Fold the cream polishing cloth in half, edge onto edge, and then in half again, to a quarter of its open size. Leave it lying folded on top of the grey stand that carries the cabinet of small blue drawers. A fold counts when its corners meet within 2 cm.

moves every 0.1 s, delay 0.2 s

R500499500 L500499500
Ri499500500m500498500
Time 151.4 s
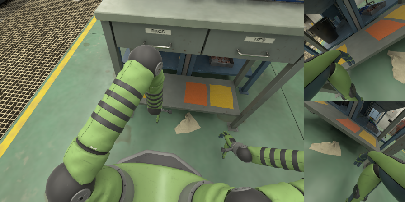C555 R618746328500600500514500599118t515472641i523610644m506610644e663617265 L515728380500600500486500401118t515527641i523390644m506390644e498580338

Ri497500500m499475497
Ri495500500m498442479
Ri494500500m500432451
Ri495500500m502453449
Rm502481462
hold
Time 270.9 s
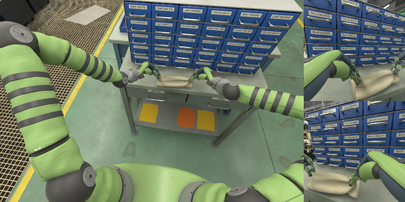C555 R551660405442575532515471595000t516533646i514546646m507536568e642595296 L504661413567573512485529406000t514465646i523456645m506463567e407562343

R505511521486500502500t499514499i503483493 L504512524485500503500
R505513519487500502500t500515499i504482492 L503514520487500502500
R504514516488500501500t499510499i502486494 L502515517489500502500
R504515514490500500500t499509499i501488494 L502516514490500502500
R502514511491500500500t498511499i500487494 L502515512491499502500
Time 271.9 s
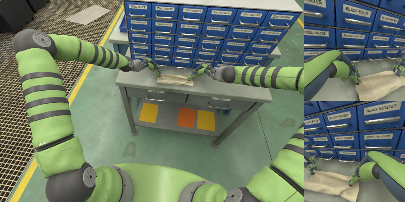C555 R558669410439579512514496599000t516533646i514546646m507536567e629576307 L511670418564577493486503401000t514465646i523456645m506463567e415571344

R499499499
hold
hold
hold
R499498498
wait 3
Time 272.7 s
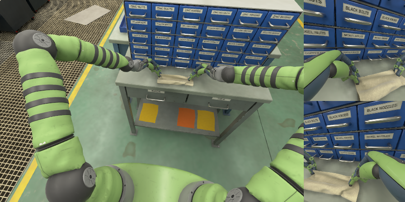C555 R558668410440579512513496599000t516533646i514545646m507536567e629576307 L511670418564577493485503401000t514465646i523456645m506463567e415571345

hold
Rt500507499i502491495m500500501 L499499500t502489499i495515492m501501500
R500499500t499500500i501500497m500500502 Lt501499501i494504496m501500502
Rt499491501i500511498m500498509 L500499501t502510501i494489498m500502507
R500499501t499488501i500514499m500498511 L500499501t503513501i497485498m500503512
R500499501t498488500i500514499 L501499502t500513500i498485499m500502510
R500499502t498494500i500506500m500500506 Lt499508500i499492500
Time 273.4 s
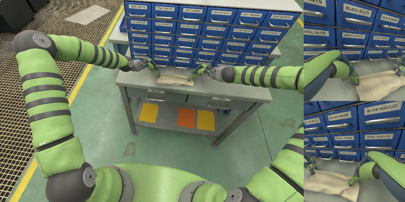C555 R558668410440579512514496599000t516529647i515551644m506534571e628576308 L510670418564577493485503401000t516469646i516450643m506465571e415571345

L500499501t499503500m500500503
R500499501m500500503 L500498501t499501500m500500503
Rt499500500
Rm500500503 Li500501501m501499503
hold
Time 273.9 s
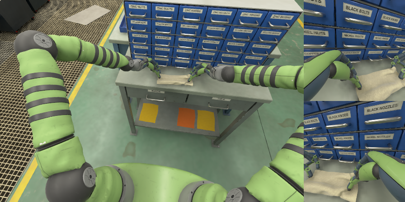C555 R558668411440579511513496599010t516521647i515561644m506533578e628576308 L511670419564577493485503401011t516479647i515439643m506467578e415572345

Li500501500
Lt498500500
Rm501501502
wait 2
R505497500500501500500m500501502 L497495499
R510495500 L494490499
R515490500499502500500 L490484499
R515487499498503499500 L487480498
R512483498497505497500 L484478496
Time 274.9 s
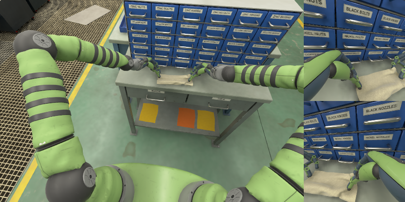C555 R559668411440579512514496599010t517522647i515561644m506533579e628574307 L510668419564577493485503401010t517478647i515440644m507467579e414571344

R506481497496508496500 L481477494501500500500
R498481495494511494500 L478478491502500500500t498500499m500499503
R491482495493514493500 L475480488503500500500
R484485495492516492500e435452506 L475484486504500499500
R481488496492517491500 L476487486504500499500t499502499
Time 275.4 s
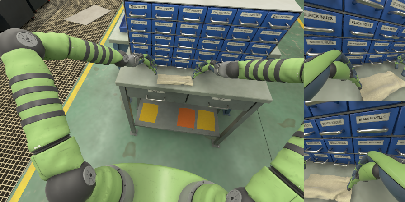C555 R563662410444582513523500597010t517522647i515561644m506533579e616560306 L503660418564577494486505401009t517477647i515440644m507467579e407566338

R478490496492517491500m500501503e428463507 L477490486504500499500t499503499
R475491496492518491500t499499499e433471507 L477491486505500499500m499500503
R473492496491519490500e444481506 L476491485505500499500
R470494495490520489500e453489508 L474492483505500499500
R466496493489521489500e458496511 L473492482506500499500
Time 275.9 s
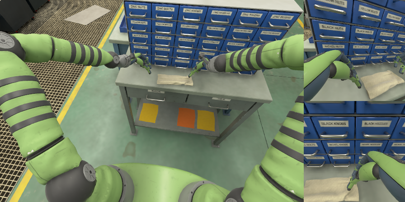C555 R555654408456588516545507589010t517522647i515561644m506533580e591542306 L494652412565576498485510402008t517476647i515439644m506466581e397560330

R463498492488521489500e459501515 L473494480506501499500
R460500490488522489500t499498499 L473496479505501499500
R458502489488522489500 L473498478505501499500
R457504488489522489500m500500502 L474499477505500499500
R456504488489522489500 L474500477505500499500
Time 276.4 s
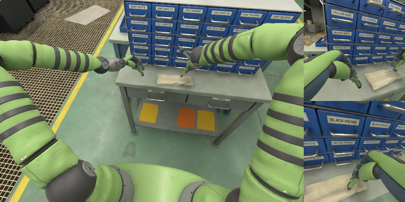C555 R542654405475596511572510569008t517524647i515561644m506534580e574542311 L482650404566575504485518403008t517476647i515439644m506467581e386560321

R455505487489522489500t499497498 L474500477504500499500
R455505487489522489500 L474501477504500499500
R458505488489520489500 L476501478504500499500
R470504491492515492500 L484500483
Rm499500502
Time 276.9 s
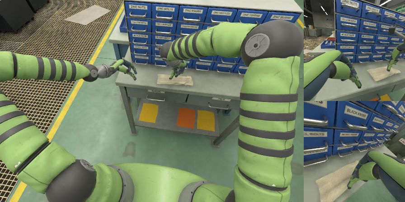C555 R527656401489599503588508546006t517526646i515561644m506534581e555550319 L473650397566574509486524404008t517476647i515439644m506467581e376562311

L498499495
hold
L500499499
hold
hold
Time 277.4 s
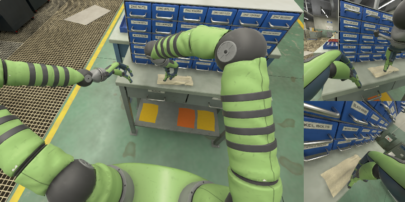C555 R522657399495600498593505537005t517527646i515561644m505534582e550553322 L470650394567574510486526404008t517476647i515439644m506467581e374563308

Rt498494499
R502499499 L502499499m500500501
R503499499
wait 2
L501499499m501500500
hold
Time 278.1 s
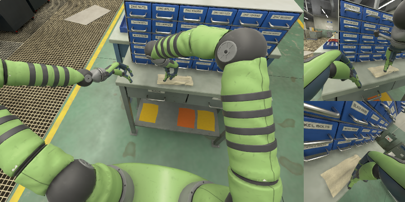C555 R522657399495600498593505537007t516525647i515561644m505533582e551553322 L470650394567574510486526404008t517476647i515439644m506467582e374563308

hold
R510499498503493503500
R519499498507487506500
R528498497510481509500t499496500 L501499499
R530498496511479510500 Lm500500501
R531498496511479510500
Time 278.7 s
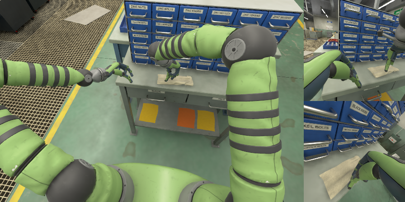C555 R526657399491600503588507546008t516525647i515561644m505533582e557549319 L470650394567574510486526404008t517476647i515439644m506467581e374563308

R531498497511479510500m501501501
R531498497511479510500
R532498497511478511500 Lm499499501
R531498497511478511500 Lt499504498
R532499497511478511500
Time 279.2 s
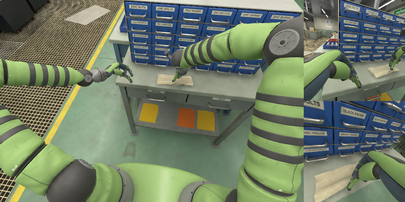C555 R538656400474596513568509573010t516522647i515561644m506534583e572540310 L470650394567574510486526404008t517475647i515439644m506466581e374563308

R530500497511479510500 Lt499504498m500500501
R530501497510480510500
R529502497510481509500t499499499
R528503498509482509500 Lt498506499
R527502499509484508500
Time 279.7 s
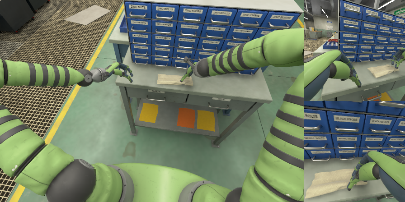C555 R548657399458589517545505589009t516523647i515561644m506534583e589540304 L470650394567574510486526404006t517473646i515439644m506466582e374563308

R527502500508484508500
R527502501508485508500m500500501
R528503502509484508500
R529504503509483509500
R532504504510482509500
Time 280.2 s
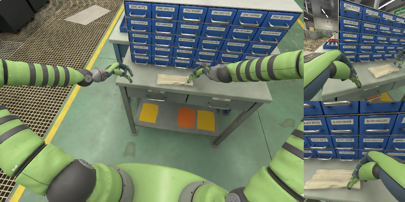C555 R556658399447584515527499596008t516524647i515561644m506534583e615552301 L470650394567574510486526404008t516475647i515439644m506466582e373563308

R534504504511481510500
R537504504511480510500
R538505504512480511500
R539505504512479511500
R538506504512479511500
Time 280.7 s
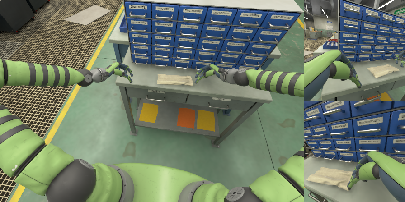C555 R568659401434575510502488599008t516524647i515561644m506534583e640578293 L470650394567574510486526404008t516475647i515439644m506466582e373563308

R537506504511480511500
R528505503508485508500
R516503501505491505500t499497498m499501501
hold
hold
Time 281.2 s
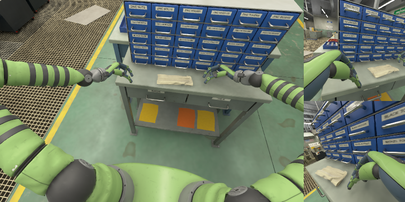C555 R580661402424565503481475595008t516525647i515561644m506534583e650603289 L470650394567574510486526404008t516475647i515439644m506466582e373563308

Rm500500501
R500499499
Rt499494499 L501499499500501501500t499505499i500499500
R497498493503502499500 L509499503502506503500t499510499i500494500
R493496486507505498500 L519498506504513507500t499516498i500489500
R490495479510507496500 L528498510505518510500t499520498i500484500
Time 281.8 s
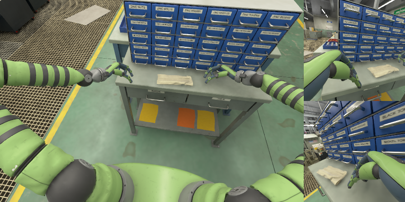C555 R580661401424565503481473594007t517526646i515561644m506534584e650604289 L471650394566575509483526405013t516479647i515436644m506467582e373563309

R488494476511508496500 L532497511506521511500t499522497i500483500
R488494475511508495500 L533497512506521512500t499522496i500483500
R488494476511508496500 L533498511507521511500t499517496i500486500m501500499
R488494476512509496500 L533498511507521512500
R488494476512509496500t499496500 L533498511507522511500t500506498
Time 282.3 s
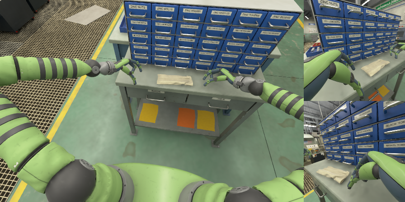C555 R576659394429568521489460591007t517526646i515561644m506534584e655606277 L483650398555584498454528416052t516505644i515410644m506466582e373574319

R487495476512509495500 L533498511506522512500t500504499m500500499e514543537
R487496476511508495500 L534498510506522511500
R487498477511508496500t499498500 L534499509506522512500
R487501479511508496500 L535500508507522511500
R487503480511508496500m501500501 L535501506507522512500
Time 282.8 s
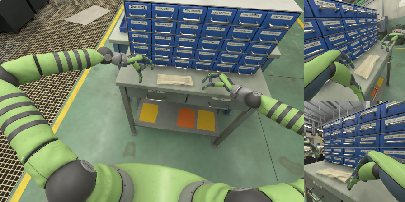C555 R572658386437567539496447585010t516522647i515561644m506534584e659614266 L495651402539591491428525436057t515509643i515408644m506466581e379589332

R486504482511508496500 L535502505507521511500
R486506482511507496500 L534503504507521512500
R485507483511507496500 L534504504506521512500
R485507483511507496500 L534504503506522512500
R485507483511508496500 L535504503506522512500
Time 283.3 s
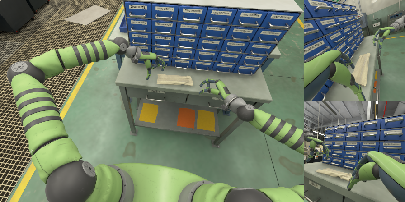C555 R568660381445564553501437577010t516522647i515561644m507534584e659627259 L506652404524597491411518459057t515509643i515408644m506466581e393595345

R486508483510508496500 L534504503507522511500e550510526
R485508483510508496500 L535503503507522511500
R485509484510508495500 L534504503507521511500
R483510484511508495500m500501501e484551490 L534505502506520511500
R481513485512508495500t499499499 L533508502505517510500
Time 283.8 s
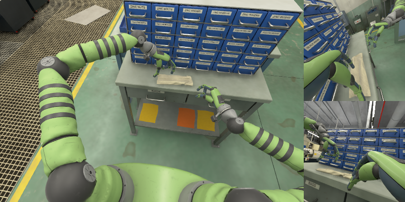C555 R562663375456558568505425566010t516522647i515561644m507534584e656643255 L519654407505600495401504491057t515509643i515408644m506466581e412598355

R478517487512509495500 L532512502504514508500
R473521489513509495500t499499499 L531516502503509505500
R471524491513510495500m500501501 L529518501502506503500
R476520493510507496500 L521514501
L512509500
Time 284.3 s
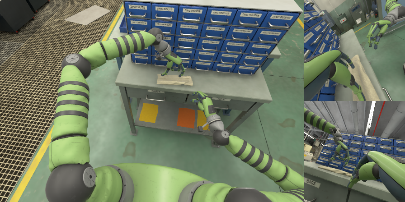C555 R555670372467549581507416554008t516524647i515561644m506534585e646667252 L530659408496600499400496506057t515509643i515408644m506466581e429600359

hold
L501500499501500500500
hold
hold
hold
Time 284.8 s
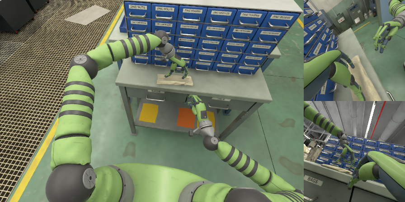C555 R552673371471545584507413549008t516524647i515561644m506535585e641675251 L533662408495600500400495507057t515509643i515408644m506466581e433601360

hold
R498499500 L498499499
R497499500
hold
R498499499 L498499499
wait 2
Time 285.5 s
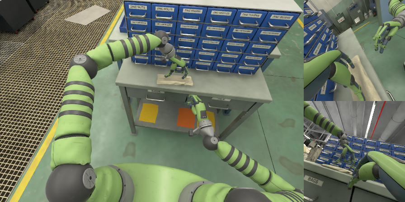C555 R551673371471546584507413549008t516524647i515561644m506535585e641675251 L533662408495600500400495507057t515509643i515408644m506466581e433601360

Rt499496499i500501500m500501501
Rt499487500i501513502m499502512
Rt499472500i502528503m498512536
Rt499461497i505534502m497542556
Rt500461494i507536498m500567547
Rt500477495m501554522
